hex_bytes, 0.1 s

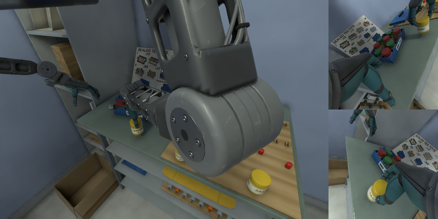R -149 436 519, 0 100 0, -27 0 96, 47, tips 15 14 124, 24 77 126, 6 76 125, -10 40 59. L -438 418 679, 0 100 0, -86 0 -50, 96, tips 15 12 123, 21 -106 124, 4 -106 125, -13 -107 122. Base. Camera 532, -3 59 81, 100 5 0

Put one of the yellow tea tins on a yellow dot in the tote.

7FA7FF718800800800A8F800800800800800800800800800800800800800800800800800800000800800800800800800800800800800800800800800800
